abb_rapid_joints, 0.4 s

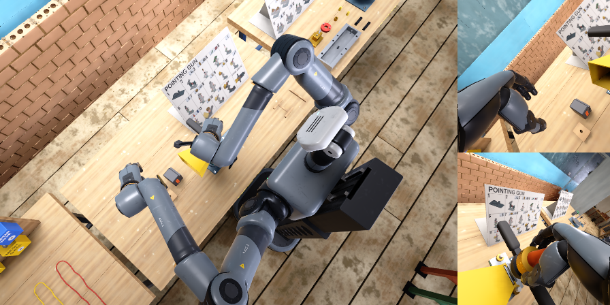R joints 139 21 -96 107 122 -94 162, 393 91 325, 1 0 -100, 45 -89 0, 53, tips 16 10 124, 27 80 125, 6 79 124, -13 41 64. L joints 32 135 -31 128 131 -36 -5, 471 369 334, 0 -1 -100, -94 34 0, 53, tips 16 -12 124, 27 -81 125, 6 -81 125, -13 -40 66. Torso joints 619. Base. Camera 111 330 1302, 18 -23 -96, -78 -63 0
T_ROB_R: MoveAbsJ [138.9,21.4,-95.7,107.3,122.4,-94.3,161.5], vmax, fine, tool0;
T_ROB_R: g_MoveTo 53.1;
T_ROB_R: Set_thumb [15.8,10.0,123.5];
T_ROB_R: Set_index [26.5,79.8,124.7];
T_ROB_R: Set_middle [5.6,79.4,124.5];
T_ROB_R: Set_ring [-13.2,40.5,64.1];
T_ROB_L: MoveAbsJ [31.7,135.1,-31.1,128.4,131.1,-35.7,-4.7], vmax, fine, tool0;
T_ROB_L: g_MoveTo 52.8;
T_ROB_L: Set_thumb [16.2,-11.9,123.9];
T_ROB_L: Set_index [26.7,-81.0,124.7];
T_ROB_L: Set_middle [5.6,-81.4,125.1];
T_ROB_L: Set_ring [-13.1,-40.4,66.5];
Set_torso [619.4];
Set_base [0.0,0.0,0.0];

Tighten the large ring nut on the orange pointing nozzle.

T_ROB_R: MoveAbsJ [137.4,33.7,-95.9,126.3,99.0,-79.7,136.7], vmax, fine, tool0;
T_ROB_R: g_MoveTo 63.0;
T_ROB_R: Set_thumb [16.3,6.1,123.5];
T_ROB_R: Set_index [27.6,86.1,124.7];
T_ROB_R: Set_middle [5.6,85.7,124.5];
T_ROB_R: Set_ring [-13.2,40.5,65.7];
T_ROB_L: MoveAbsJ [31.4,135.0,-31.0,128.4,130.8,-35.6,-4.5], vmax, fine, tool0;
T_ROB_L: g_MoveTo 53.2;
T_ROB_L: Set_thumb [16.3,-11.4,123.9];
T_ROB_L: Set_index [27.0,-80.6,124.8];
T_ROB_L: Set_middle [5.6,-81.5,125.1];
T_ROB_L: Set_ring [-13.2,-40.4,65.9];
Set_torso [620.3];
Set_base [0.1,0.0,0.0];
